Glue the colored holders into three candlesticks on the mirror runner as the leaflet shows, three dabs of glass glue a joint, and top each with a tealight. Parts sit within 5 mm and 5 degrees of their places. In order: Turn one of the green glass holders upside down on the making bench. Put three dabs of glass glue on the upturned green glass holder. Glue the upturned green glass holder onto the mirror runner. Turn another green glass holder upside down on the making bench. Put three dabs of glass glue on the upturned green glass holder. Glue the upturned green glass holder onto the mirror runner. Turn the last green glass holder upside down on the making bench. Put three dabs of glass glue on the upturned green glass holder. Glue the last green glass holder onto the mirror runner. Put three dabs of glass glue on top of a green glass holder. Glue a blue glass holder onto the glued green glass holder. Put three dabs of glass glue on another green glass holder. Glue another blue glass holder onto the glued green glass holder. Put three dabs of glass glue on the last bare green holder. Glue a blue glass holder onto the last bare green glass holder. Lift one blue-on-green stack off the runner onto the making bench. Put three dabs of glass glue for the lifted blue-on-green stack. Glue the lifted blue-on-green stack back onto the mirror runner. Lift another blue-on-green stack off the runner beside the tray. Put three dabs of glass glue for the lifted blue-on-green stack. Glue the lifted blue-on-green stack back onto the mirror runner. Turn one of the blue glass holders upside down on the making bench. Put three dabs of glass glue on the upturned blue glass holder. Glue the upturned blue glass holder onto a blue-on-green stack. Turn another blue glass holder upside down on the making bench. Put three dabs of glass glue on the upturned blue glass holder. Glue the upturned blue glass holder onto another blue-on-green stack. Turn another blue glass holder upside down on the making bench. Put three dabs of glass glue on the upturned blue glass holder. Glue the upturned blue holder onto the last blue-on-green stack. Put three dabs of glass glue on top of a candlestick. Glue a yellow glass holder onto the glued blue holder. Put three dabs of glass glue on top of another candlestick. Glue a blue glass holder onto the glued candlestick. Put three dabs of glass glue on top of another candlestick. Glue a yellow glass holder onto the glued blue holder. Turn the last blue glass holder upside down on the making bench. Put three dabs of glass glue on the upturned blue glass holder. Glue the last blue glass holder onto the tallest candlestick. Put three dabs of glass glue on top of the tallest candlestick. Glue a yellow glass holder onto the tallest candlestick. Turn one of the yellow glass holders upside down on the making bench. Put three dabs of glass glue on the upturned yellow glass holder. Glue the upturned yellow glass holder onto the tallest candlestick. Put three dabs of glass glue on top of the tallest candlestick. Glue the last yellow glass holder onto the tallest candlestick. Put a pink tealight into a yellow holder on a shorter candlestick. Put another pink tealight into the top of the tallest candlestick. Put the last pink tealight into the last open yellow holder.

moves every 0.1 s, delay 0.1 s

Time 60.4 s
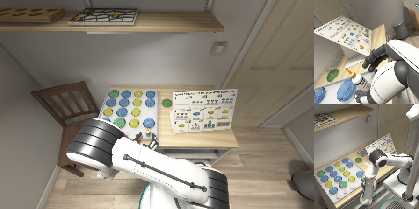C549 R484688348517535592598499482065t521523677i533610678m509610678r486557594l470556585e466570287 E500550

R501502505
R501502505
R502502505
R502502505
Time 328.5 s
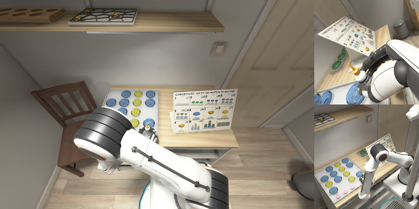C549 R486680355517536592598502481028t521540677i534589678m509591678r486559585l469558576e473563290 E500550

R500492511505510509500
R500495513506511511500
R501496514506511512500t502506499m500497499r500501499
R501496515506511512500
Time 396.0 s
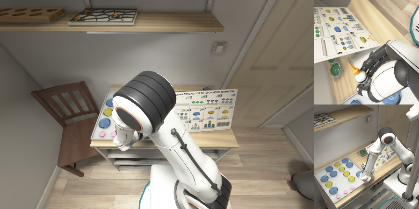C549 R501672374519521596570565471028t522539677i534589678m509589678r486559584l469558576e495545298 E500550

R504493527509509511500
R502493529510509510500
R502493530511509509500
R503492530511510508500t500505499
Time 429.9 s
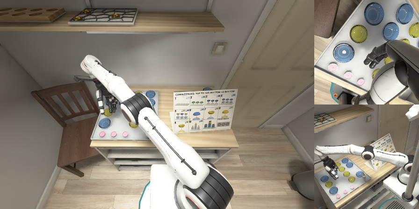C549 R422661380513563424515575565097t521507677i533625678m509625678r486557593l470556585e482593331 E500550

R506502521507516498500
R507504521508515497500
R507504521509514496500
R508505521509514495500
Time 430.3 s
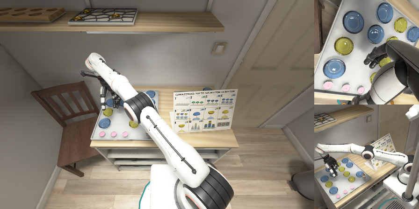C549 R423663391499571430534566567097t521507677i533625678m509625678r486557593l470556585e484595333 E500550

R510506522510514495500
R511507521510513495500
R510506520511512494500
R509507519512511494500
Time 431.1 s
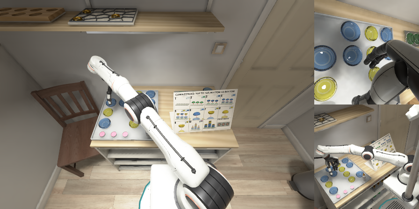C549 R430671411491591460568535564097t521507677i533625678m509625678r486557593l470556585e484596333 E500550

R507503517515506494500
R505501517516506494500
R504501516516505495500
R502502515516503496500
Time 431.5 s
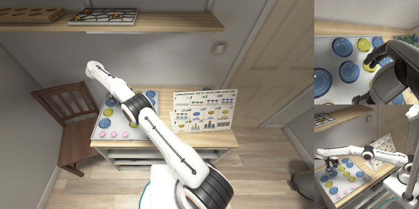C549 R432673420496598482576514563097t521507677i533625678m509625678r486557593l470556585e483594331 E500550

R501505511513502497500
R500510507510501497500
R500515504506501498500
R501519502
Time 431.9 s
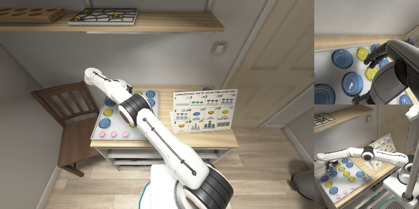C549 R433677426501600499578500562097t521507677i533625678m509625678r486557593l470556585e481593329 E500550

R501518500501500500500
R502515499
R501510498
R501505499
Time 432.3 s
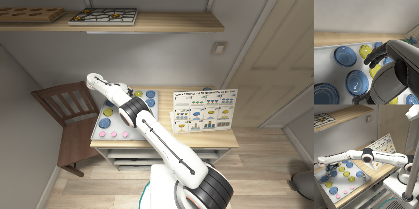C549 R433685427501600500579499562097t521507677i533625678m509625678r486557593l470556585e480597330 E500550

R501501499
hold
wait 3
R501499498
R501498498
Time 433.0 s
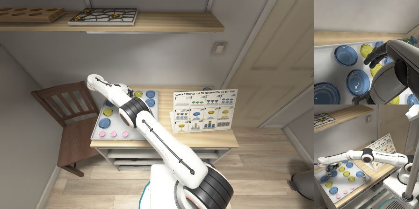C549 R433686427501600500579499562097t521507677i533625678m509625678r486557593l470556585e480598330 E500550

R501498498
hold
hold
hold
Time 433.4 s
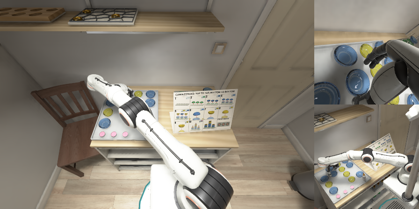C549 R433686426501600500579499562097t521507677i533625678m509625678r486557593l470556585e480598330 E500550

R501502499
R501505498
R501509498
R500511498
R501512499
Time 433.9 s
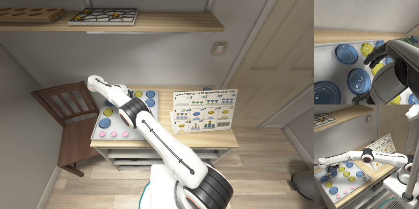C549 R433688426501600500579499562097t521507677i533625678m509625678r486557593l470556585e479599330 E500550

R501510499
R502508499
R501507499
R501505499
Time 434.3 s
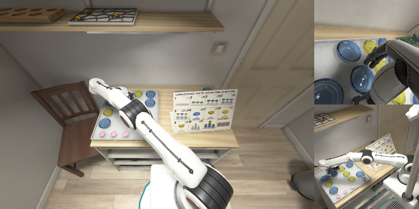C549 R433693426501600500579499562097t521507677i533625678m509625678r486557593l470556585e479602330 E500550

R501502499
R501499499501500501500
hold
hold
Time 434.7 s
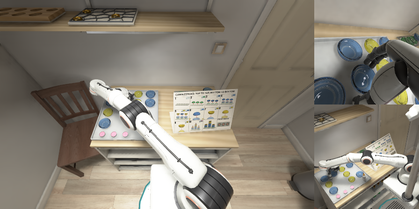C549 R432695426500600501579499562097t521507677i533625678m509625678r486557593l470556585e479603330 E500550

hold
Ri500498500m500497500
Rt500503500i500496500m500495500
hold
Ri500496500m500495500
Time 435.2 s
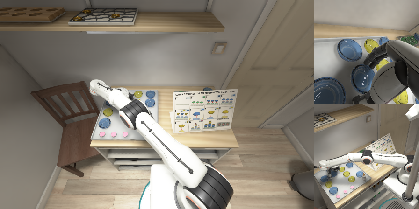C549 R432695426500600501579499562093t522508677i533623678m509622678r486557593l470556585e479602330 E500550

Rt500502500i500496500m500495500
Rt500502500i500496500m500495500
Rt500502500i500496500m500501500
Rt500503500i500496500
Ri500495500
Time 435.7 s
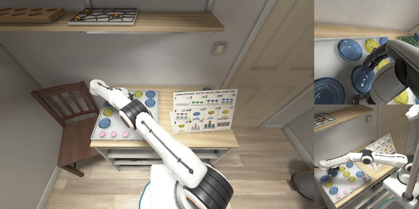C549 R432695426500600501579499562085t522511677i533617678m509618679r486557593l470556585e479602330 E500550

Rt500503500i500501500
Rt500500499i500499500m500498500
Rt500505500i500497500m500496499r500500498l500500498
Rt500510500i500494500m500494499r500500496l501500496
Rt500512500i500493500m500495499r500500496l501501496
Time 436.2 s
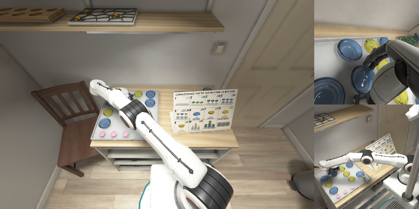C549 R432695426500600501579499562082t522513677i534616678m509617678r486557592l470556584e479602330 E500550

Rt500513499i499492499m500494499r500500496l501501496
Rt501512499i499491499r500500496l501501496
Rr500501496
Rr500501496l500501497
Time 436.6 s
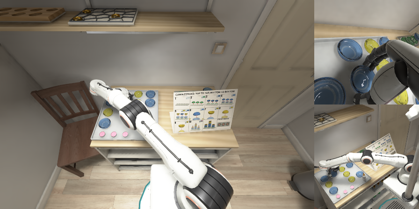C549 R432695426500600501579499562080t521514677i534615678m509615678r486557587l471557578e479602330 E500550

R501497499r500501496l500501497
R502496499
R502491499t501513499r499501497l500501497
R502487500
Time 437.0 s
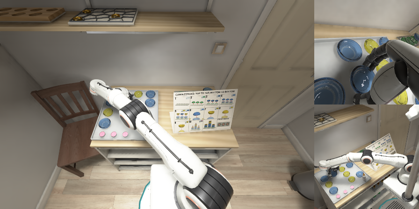C549 R433695426500600501579499562080t521514677i534615678m509615678r486558582l470558575e479602330 E500550

R501482499
R502479498r500502499l500501499
R508478500
R517481502
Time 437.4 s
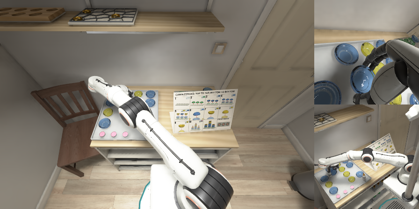C549 R433687426500600501579499562080t521514676i534615678m509615678r486559580l469559573e480597330 E500550

R528486505r499502499
R537489507500499500500
R541492507499498500500
R542494507
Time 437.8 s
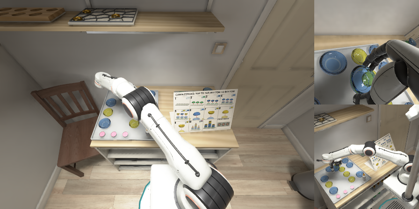C549 R446682429500600501578499563080t521514676i534615678m509615678r485561579l469560572e485585330 E500550

R544494507500499499500
R547493507
R546492507501499500500
R545492507501499500500
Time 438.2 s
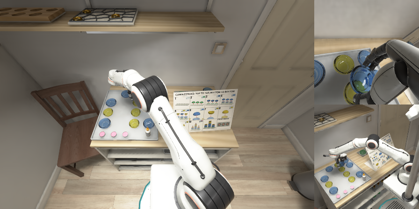C549 R465680433500600500577500564079t521514676i534615678m509615678r485561579l469560572e495573331 E500550

R544492507500499499500
R545491508500498499500t502513499
R546492508
R546494507500499500500
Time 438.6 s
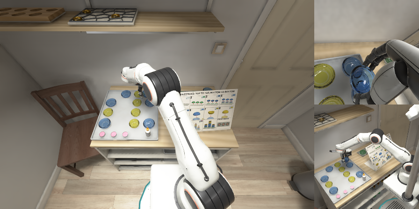C549 R484677436500600501575499567079t522514676i534615678m509615678r485561579l469560572e505565330 E500550

R545497507500499500500
R545498508
R545497508500499500500
R544496507
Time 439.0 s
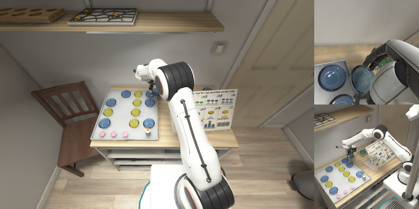C549 R503677440500600500574500568079t522514676i534615678m509615678r485561579l469560572e514560331 E500550

R546496507501499499500
R545498506501498499500
R545498507
R546498507500499500500
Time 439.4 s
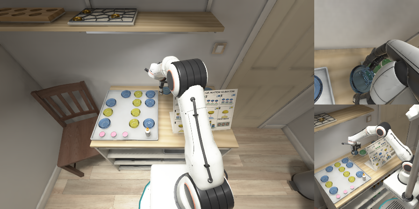C549 R523676443500600500572500570079t522514676i534615678m509615678r485561579l469560572e523557332 E500550

R545498507
R545498507501499500500
R546499506
R545500504501499499500
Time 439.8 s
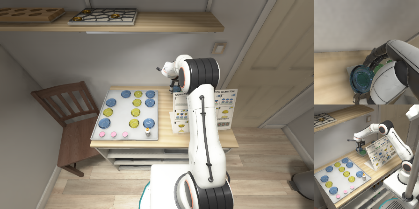C549 R543676447500600500570500571079t522514676i534615678m509615678r485561579l469560572e531557333 E500550

R545501503501498499500
R544501502
R546500502500499500500
R545499501500499500500
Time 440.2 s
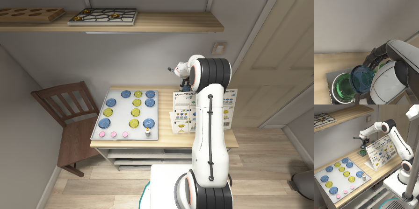C549 R562677449500600500569500573079t522514676i534615678m509615678r485561579l469560572e540557334 E500550

R544500500501499499500
R538502499501499499500
R528505499
R518508499501500500500
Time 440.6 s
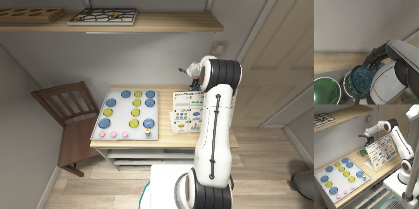C549 R580679449500600500567500574079t522514676i534615678m509615678r485561579l469560572e548559335 E500550

R508510499
R502509500
R499505500
R499502499
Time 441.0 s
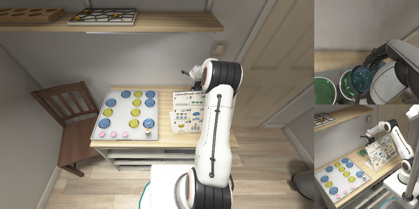C549 R583683449500600500567500574079t522514676i534615678m509615678r485561579l469560572e551561336 E500550

R500500499
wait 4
Rt500513500
R499499499
R498499499
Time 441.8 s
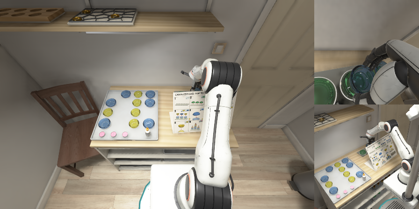C549 R583684449500600501567499574079t522514676i534615678m509615678r485561579l469560572e551561336 E500550

hold
hold
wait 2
R500500500
R501502500
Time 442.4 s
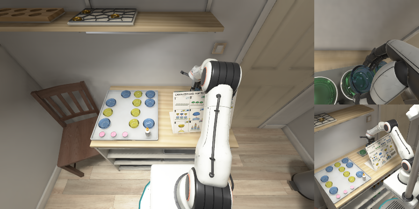C549 R583684449500600501567499574079t522514677i534615678m509615678r485561579l469560572e550561337 E500550

R501503500
R501502500
R500501500
R499501499
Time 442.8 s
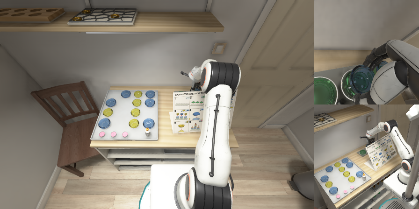C549 R583686450500600501567499574079t522514677i534615678m509615678r485561579l469560572e551563337 E500550

R499501499
R500501499
hold
R500500499
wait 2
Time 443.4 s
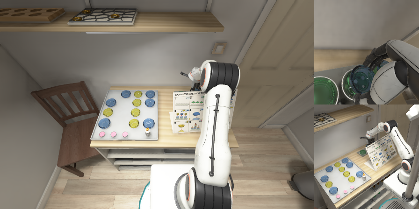C549 R583687450500600501567499574079t521514677i534615678m509615677r485561579l469560572e551563338 E500550

R500501499
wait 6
R500499499
hold
R500499499
hold
hold
hold
hold
hold
Rt501509500i499494500m500497500
Rt500503500i500498500m500499500
Rt500499500i500501500m500501500
Rt500499500i500501500m500501500
Rt500498500i500502500m500502500
Rt500498500i500503500m500503500
Rt500494500i500508500m500508500r500499502l500499502
Rt500495500r500496505l501497504
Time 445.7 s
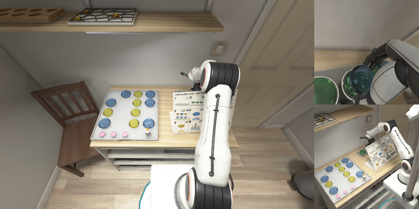C549 R583687450500600501567499574085t521511677i534618678m509617678r485561579l469560572e551563338 E500550

Rt500498500m500505500r501495506l501497508
Rr500498508l501499504
Rr500500506l500500502
Rr500500503l500500502
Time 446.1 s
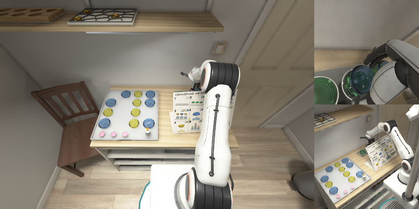C549 R583687450500600501567499574096t521507677i534624678m509624678r486556587l469557579e551563338 E500550

Rr500500503
Rr500500503l500500502
Rr500500503l500500502
Rl501500502
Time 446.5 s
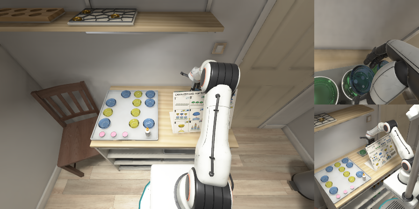C549 R583687450500600501567499574095t521508677i534624678m509625678r486557593l469557582e551563338 E500550

Rl501500502
Rt500503500i500498500m500497500l501499502
Rt500504500i500496500m500495500
Rt500504500i500496500m500495500
Rt500504500i500496500m500495500
Rt500504500i500496500m500495500
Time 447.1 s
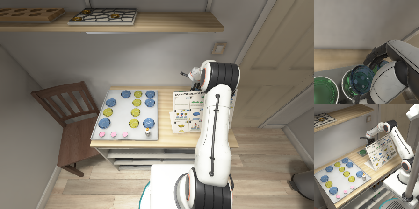C549 R583687450500600501567499574088t522511677i534621678m509620678r486557593l470556584e551563338 E500550

Rt500504500i500495500m500495500
Rt500499500i500495500m500495500
Ri500495500m500501500
Rt500504500i500499500m500499500
Rt500511500i499499500m500498500r500501497l500500497
